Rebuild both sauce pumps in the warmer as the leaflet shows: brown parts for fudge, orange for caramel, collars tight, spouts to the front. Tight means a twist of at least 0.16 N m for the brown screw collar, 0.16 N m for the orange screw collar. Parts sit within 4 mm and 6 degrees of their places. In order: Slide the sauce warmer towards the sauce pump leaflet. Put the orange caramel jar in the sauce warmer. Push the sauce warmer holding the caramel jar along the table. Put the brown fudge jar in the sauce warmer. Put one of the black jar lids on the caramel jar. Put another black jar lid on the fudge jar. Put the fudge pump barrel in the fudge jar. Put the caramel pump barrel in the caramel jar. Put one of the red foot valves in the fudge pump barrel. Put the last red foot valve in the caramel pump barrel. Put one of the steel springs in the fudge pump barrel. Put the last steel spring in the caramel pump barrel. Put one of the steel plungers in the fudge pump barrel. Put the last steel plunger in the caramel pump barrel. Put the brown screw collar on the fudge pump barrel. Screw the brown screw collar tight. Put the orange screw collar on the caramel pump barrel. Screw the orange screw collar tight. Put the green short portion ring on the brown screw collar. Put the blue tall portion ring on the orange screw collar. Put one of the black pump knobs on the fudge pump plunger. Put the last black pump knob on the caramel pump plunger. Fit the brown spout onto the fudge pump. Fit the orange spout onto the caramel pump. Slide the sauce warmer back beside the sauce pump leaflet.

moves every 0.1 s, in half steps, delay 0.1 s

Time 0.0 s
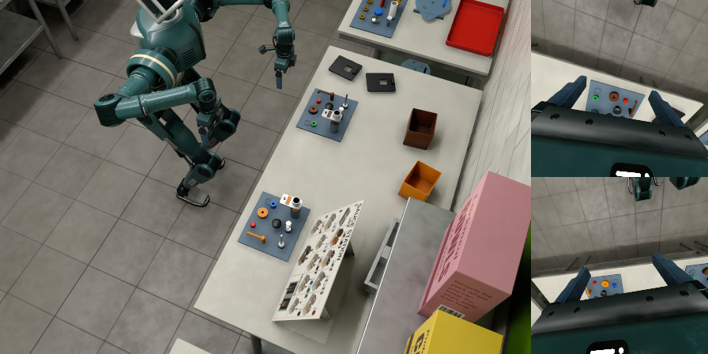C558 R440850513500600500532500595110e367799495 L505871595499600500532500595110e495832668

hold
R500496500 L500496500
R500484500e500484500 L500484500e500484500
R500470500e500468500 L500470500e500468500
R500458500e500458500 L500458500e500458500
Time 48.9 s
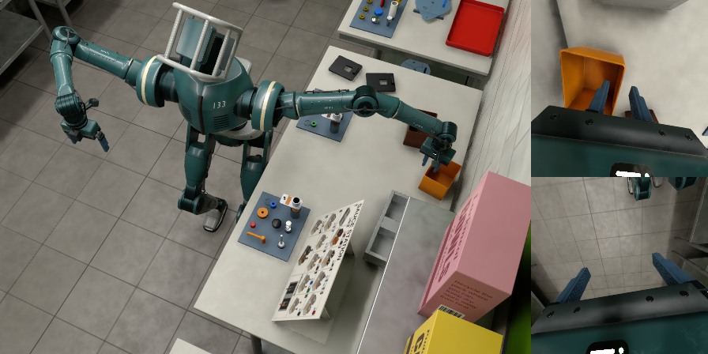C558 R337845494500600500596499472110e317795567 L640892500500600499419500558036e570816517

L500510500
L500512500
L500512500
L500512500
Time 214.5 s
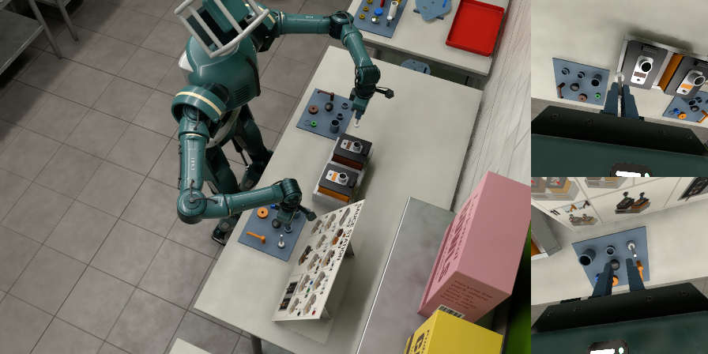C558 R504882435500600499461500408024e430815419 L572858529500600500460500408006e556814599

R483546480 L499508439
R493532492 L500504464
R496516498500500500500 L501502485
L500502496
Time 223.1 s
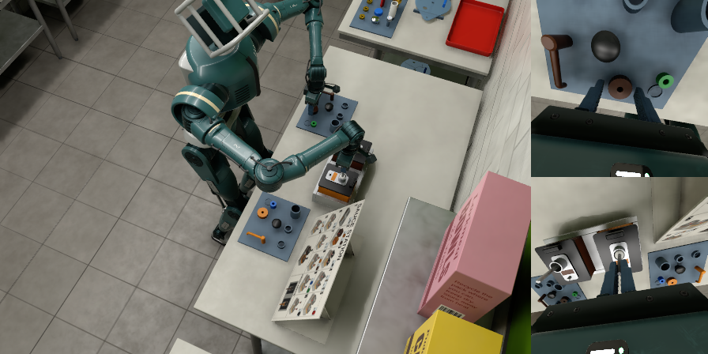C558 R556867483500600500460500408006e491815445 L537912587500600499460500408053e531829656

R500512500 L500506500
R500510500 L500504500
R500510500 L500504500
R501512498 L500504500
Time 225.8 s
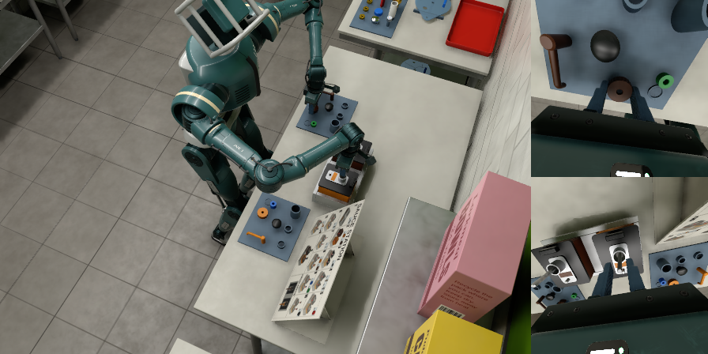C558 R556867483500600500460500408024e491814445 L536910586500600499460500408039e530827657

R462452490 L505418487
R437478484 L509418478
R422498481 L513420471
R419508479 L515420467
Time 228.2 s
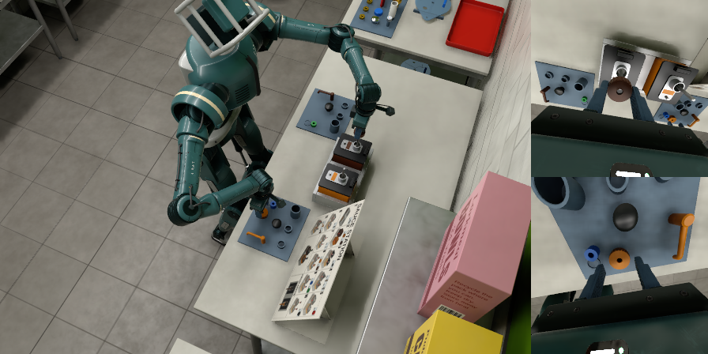C558 R484907463499600500461500408052e428824421 L572862518500600500460500408039e555816591

hold
hold
hold
R501504498 L498506499
R501508498 L498510499
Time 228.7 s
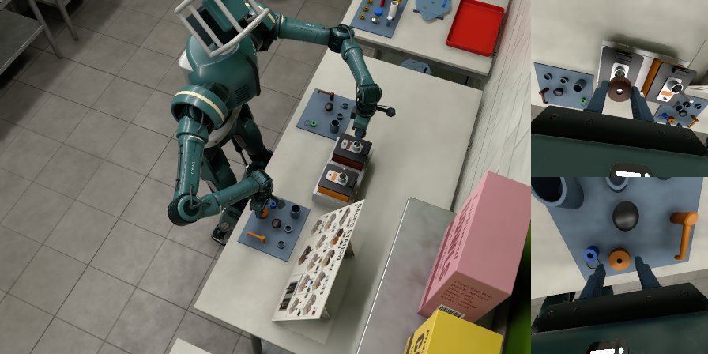C558 R483908463499600500461500408052e428824421 L572863518500600499460500408039e555816590

R500510500 L498510499
R502510501 L500510500
R502510501 L499512502
R501508498 L499512502
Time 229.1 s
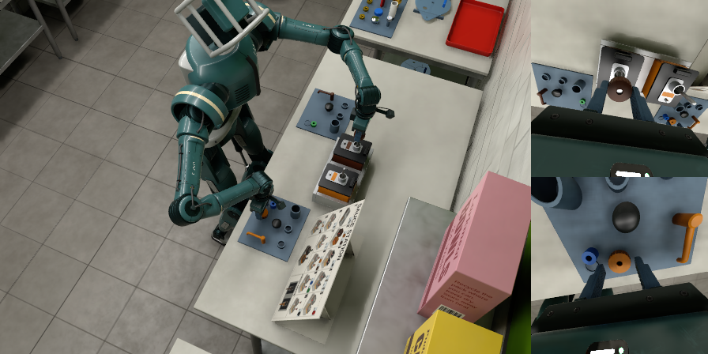C558 R484910463499600500461500408052e429825421 L572865518500600500460500408039e555818590

R499508497 L500512500
R498508499 L500512500
R500508500 L498512499
R500506500 L500512500
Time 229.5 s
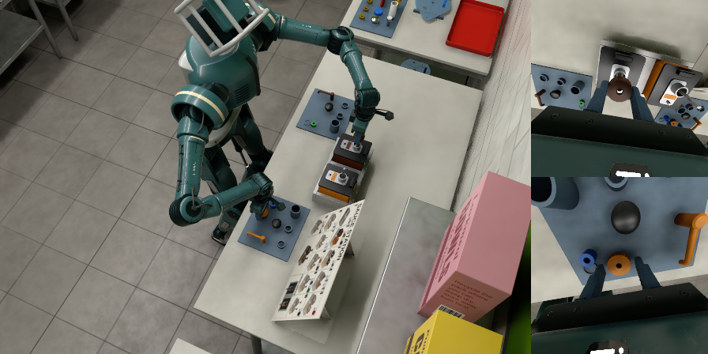C558 R484912463499600500461500408052e429826421 L572868518500600499460500408039e555819591

R500506500 L500510500
R500508500 L500510500
R500510500 L500510500
R500508500 L500512500
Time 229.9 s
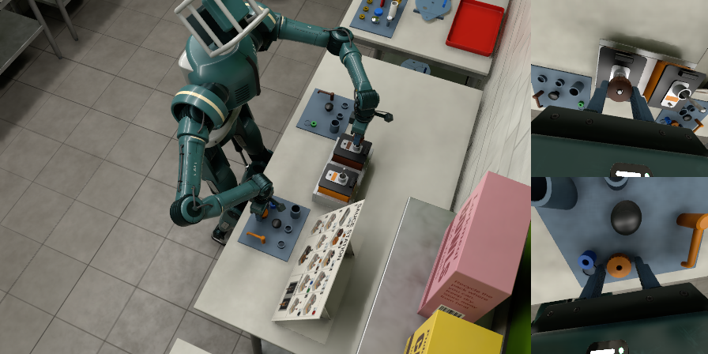C558 R484913463499600500461500408052e429826421 L572870518500600500460500408039e555820591

L500512500
L500512500
L500510500
L500510500
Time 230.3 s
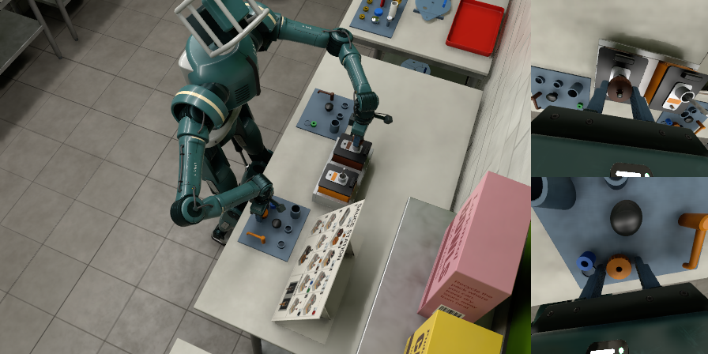C558 R484914463499600500461500408052e430827422 L572873518500600499460500408039e555821591

L500510500
L500512500
L500512500
L500510500
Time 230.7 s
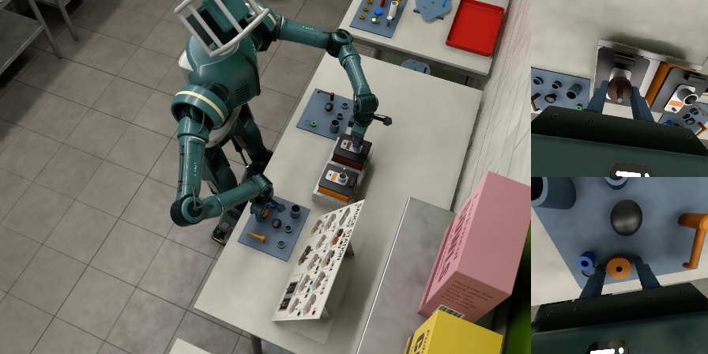C558 R484914463499600500461500408052e430827422 L572875518500600500460500408039e554822591

L500510500
L500512500
L500512500
L500510500
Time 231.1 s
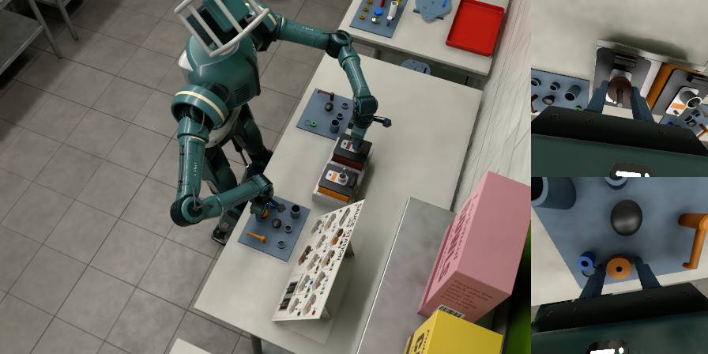C558 R484914463499600500461500408052e430827422 L572878518500600499460500408039e554823591

L500510500
L502512501
L502510501
L500500500
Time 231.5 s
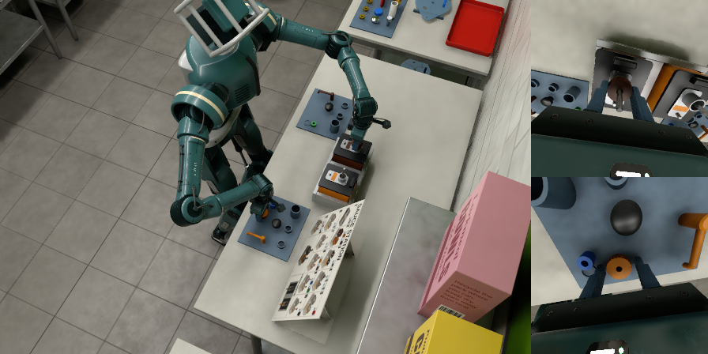C558 R483914463499600500461500408052e429827422 L572879518500600499460500408039e554824591

hold
hold
hold
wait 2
L500500500500500500506
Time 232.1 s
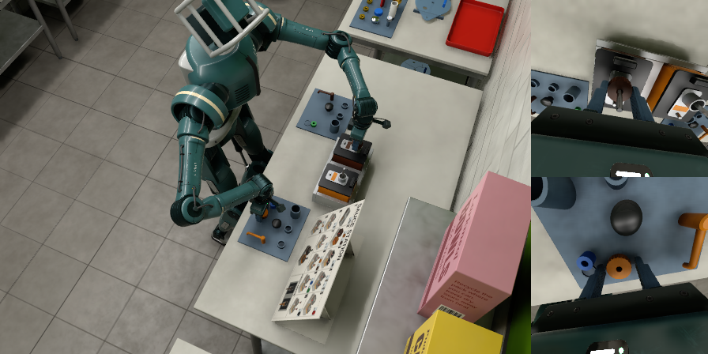C558 R484914463499600500461500408052e430827422 L572879518500600499460500408039e554824591

hold
hold
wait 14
L500500500500508500500
L500500500500520500500
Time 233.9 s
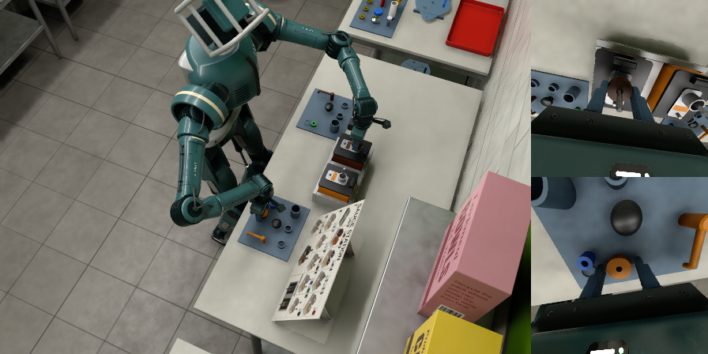C558 R484914463499600500461500408052e430827422 L572879518500600499459500409039e554824591

L500500500500528500500
L500500500500530500500
L500500500500530500500
L500500500500530500500
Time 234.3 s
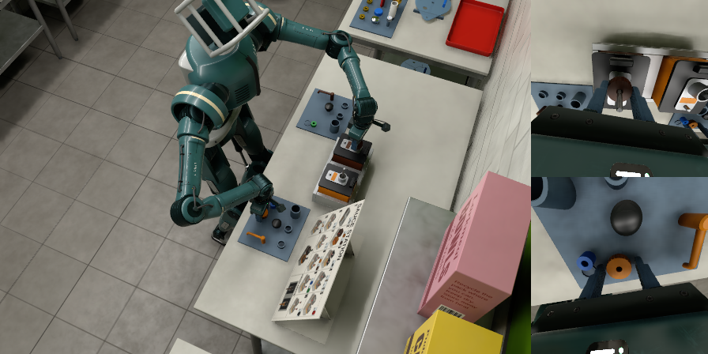C558 R484914463499600500461500408052e430827422 L572879518500600499441500419039e554823591

L500500500500530500500
L500500500500530500500
L500500500500532500500
L500500500500532500500
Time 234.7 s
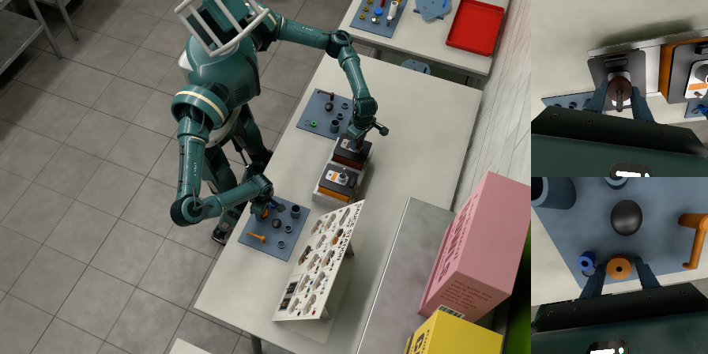C558 R484914463499600500461500408052e430827422 L572879518500600499424500435039e554823591

L500500500500530500500
L500500500500530500500
L500500500500530500500
L500500500500530500500
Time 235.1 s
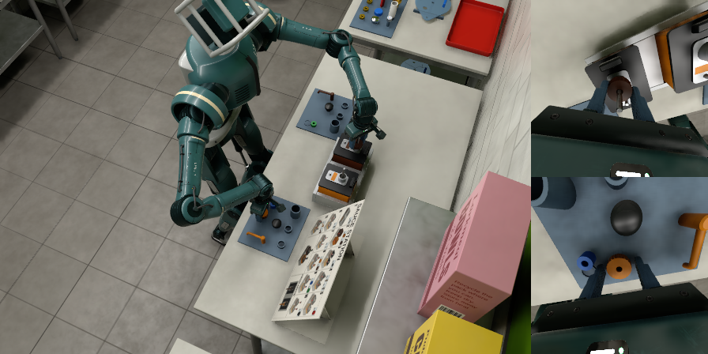C558 R484914463499600500461500408052e430827422 L572879518500600499411500455039e554822591

L500500500500530500500
L500500500500530500500
L500500500500530500500
L500500500500530500500
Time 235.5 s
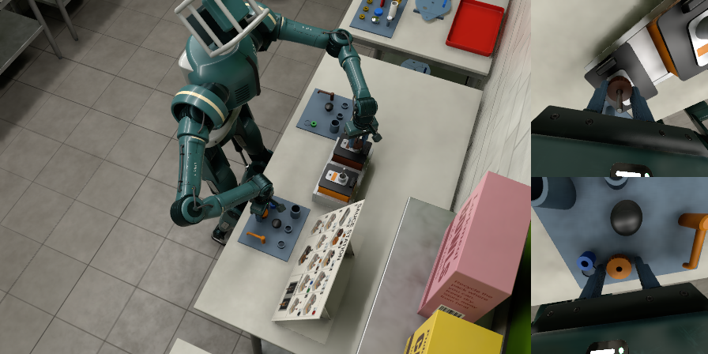C558 R484914463499600500461500408052e430827422 L572879518500600499403500476039e554822591

L500500500500524500500
hold
hold
hold
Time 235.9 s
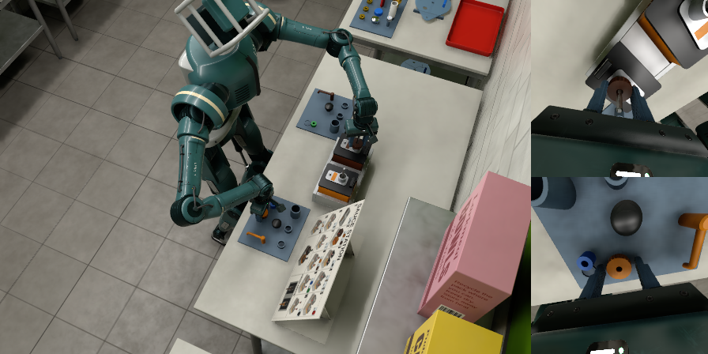C558 R484914463499600500461500408052e429827422 L572879518500600499401500490039e554822591

L500500500500516500500
L501500498500548500500
L501500498500570500500
L501500498498574499500
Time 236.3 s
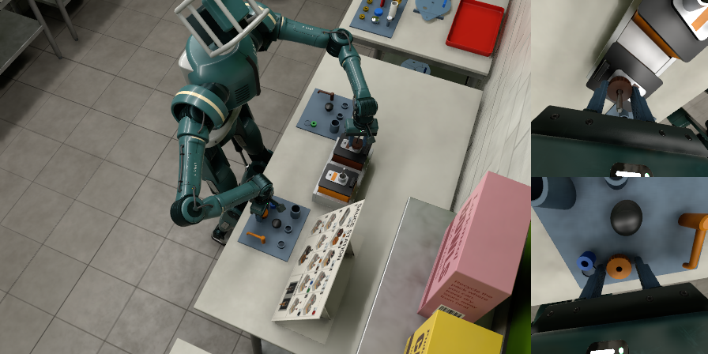C558 R484914463499600500461500408052e430827422 L572879518500600500401500514039e555821590

L500500500498574499500
L500500500500576500500
L500502500500574500500
L500502500500574500500
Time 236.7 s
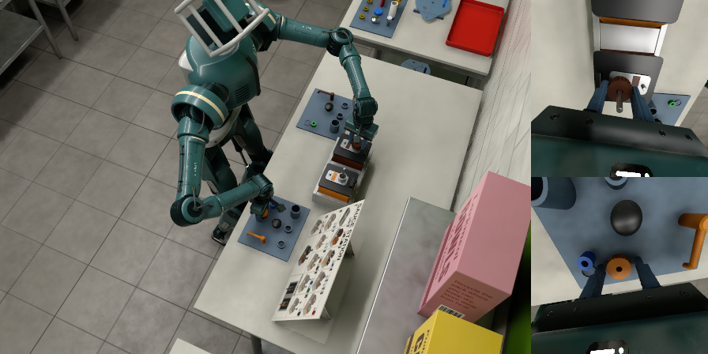C558 R484914463499600500461500408052e429827422 L572879518499600499419500559039e555820591

L500502500500574500500
L500502500500576500500
L498500499500576500500
L498500499500574500500
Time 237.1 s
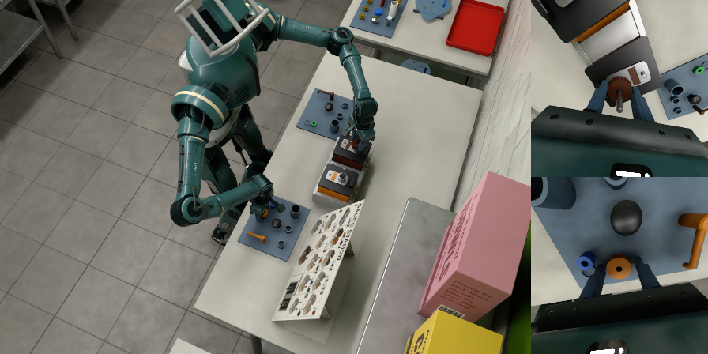C558 R484914463499600500461500408052e430827422 L572879517499600500471500596039e555819590

L500500500500576500500
L500500500500576500500
L500500500500574500500
L500500500500558500500
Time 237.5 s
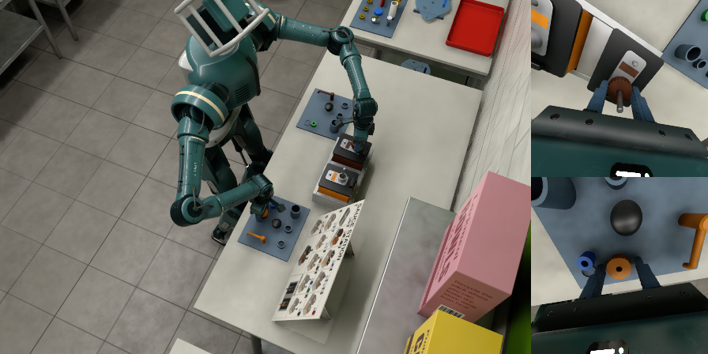C558 R484914463499600500461500408052e429827422 L572879517499600500528500596039e555818590

L500500500500528500500
hold
hold
L500500500500498500521
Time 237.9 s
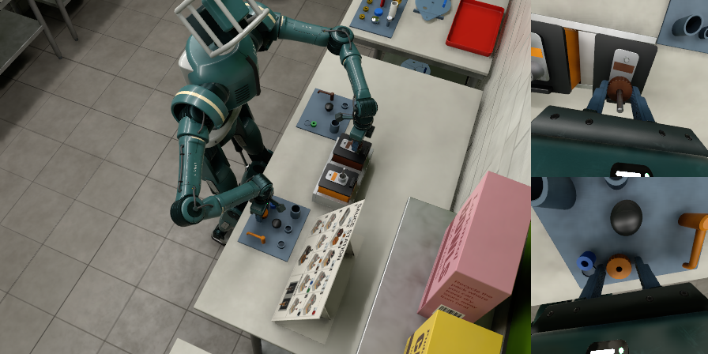C558 R484914463499600500461500408052e430827422 L572879517499600500546500589039e555818590

hold
hold
hold
hold
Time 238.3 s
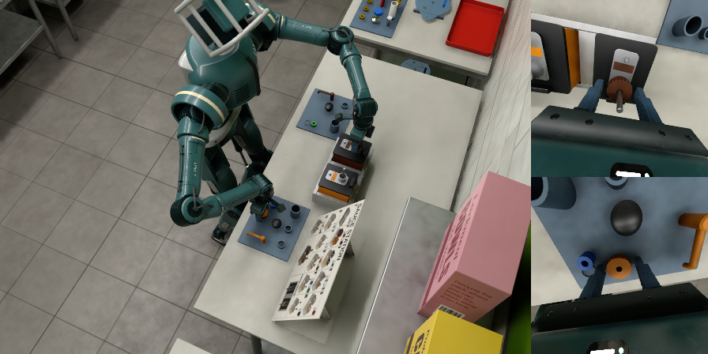C558 R484914463499600500461500408052e430827422 L572879517499600500545500589060e555818590

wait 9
L500500500500500500497
hold
L500500500500500500497
L500500500500500500497
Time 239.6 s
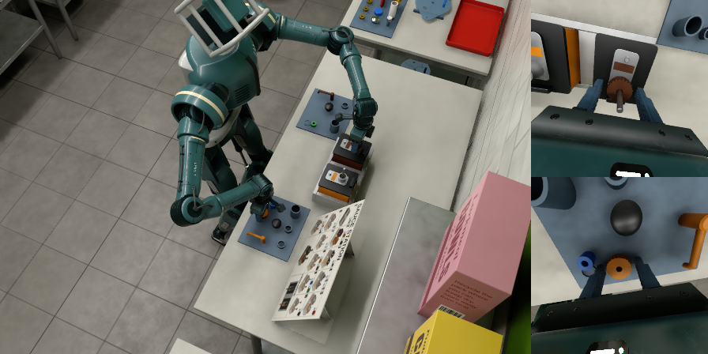C558 R484914463499600500461500408052e429827422 L572879517499600500545500589055e555818590

L500500500500500500497
L500500500500500500497
L500500500500500500497
L500500500500500500497
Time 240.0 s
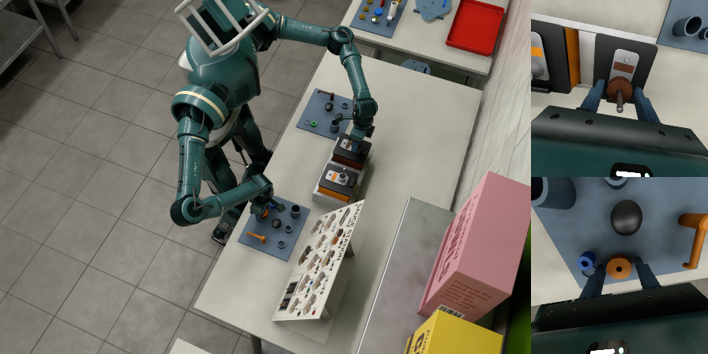C558 R484914463499600500461500408052e429827422 L572879517499600500545500589049e555818590

L500500500500500500497
L500500500500500500497
L500500500500500500497
L500500500500500500497
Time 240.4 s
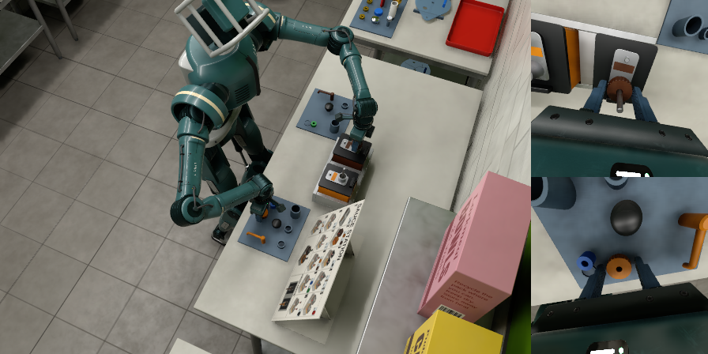C558 R484914463499600500461500408052e430827422 L572879517499600500545500589043e555818590

L500500500500500500497
L500500500500500500497
L500500500500500500497
L500500500500500500497
hold
L500500500500500500497
L500500500500500500497
L500500500500500500497
L500500500500500500497
L500500500500500500497
L500500500500500500497
L500500500500500500497
L500500500500500500497
L500500500500500500497
L500500500500500500497
L500500500500500500497
L500500500500500500497
L500500500500500500497
L500500500500500500497
L500500500500500500497
L500500500500500500497
L500500500500500500497
L500500500500500500497
L500500500500500500521
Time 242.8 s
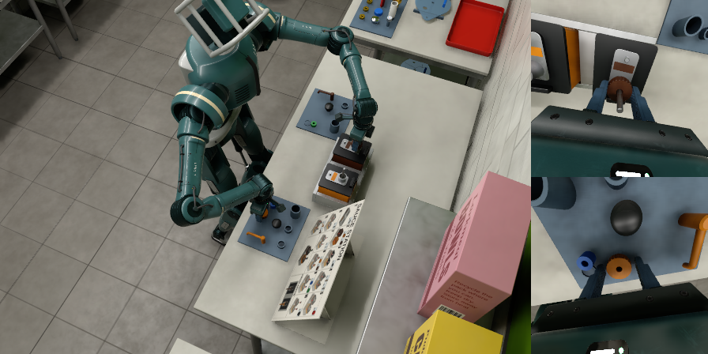C558 R484914463499600500461500408052e430827422 L572879517499600500545500589039e555818590

hold
hold
hold
hold
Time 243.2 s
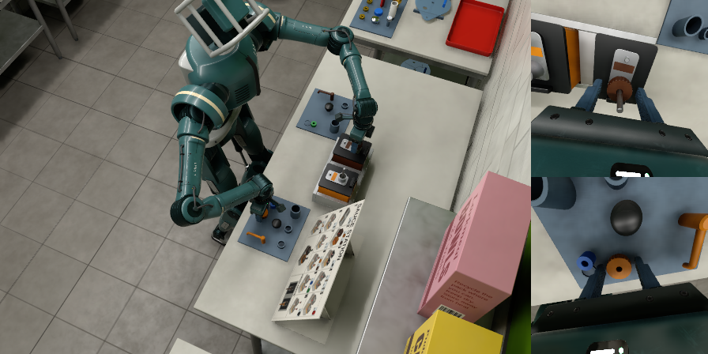C558 R484914463499600500461500408052e430827422 L572879517499600500545500589060e555818590

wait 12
L500500500500486500500
L500500500500462500500
L500500500500444500500
L500500500500440500500
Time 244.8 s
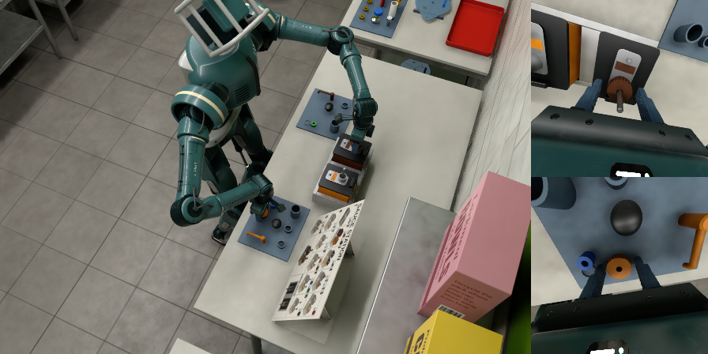C558 R484914463499600500461500408052e429827422 L572879517499600500528500596060e555818590

L500500500500440500500
L500500500500440500500
L500500500500440500500
L500500500500440500500
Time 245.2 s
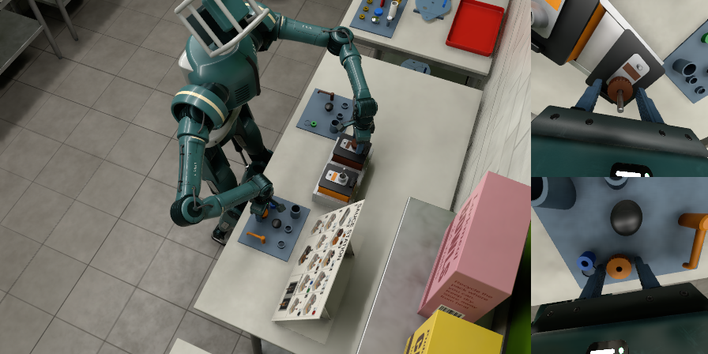C558 R484914463499600500461500408052e430827422 L572879517499600500482500598060e555819590

L500500500500438500500
L500500500500440500500
L500500500500440500500
L500500500500440500500
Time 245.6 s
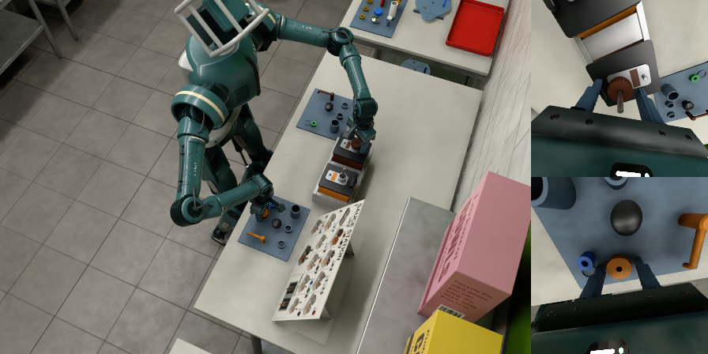C558 R484914463499600500461500408052e429827422 L572879517499600500439500579060e555820590

L500500500500440500500
L500500500500438500500
L500500500500440500500
L500500500500440500500
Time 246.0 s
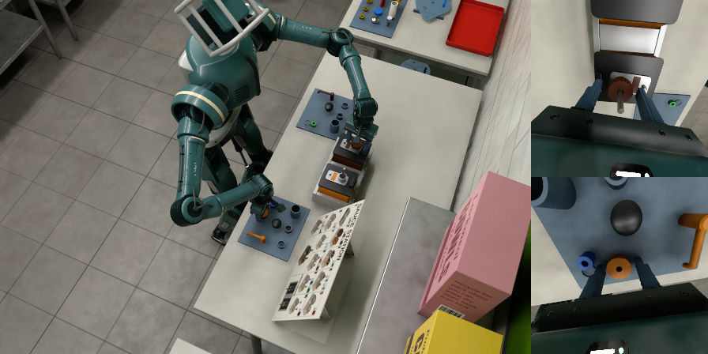C558 R484914463499600500461500408052e429827422 L572879517499600499410500544060e555821590

L500500500500440500500
L498500499500440500500
L500500500500438500500
L500500500500440500500
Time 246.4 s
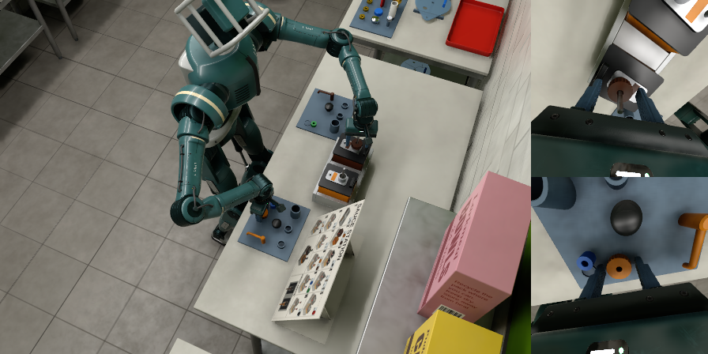C558 R484914463499600500461500408052e429827422 L572879517500600499400500499060e554821590

L500500500500440500500
L500500500500440500500
L500500500500438500500
L502500501500440500500
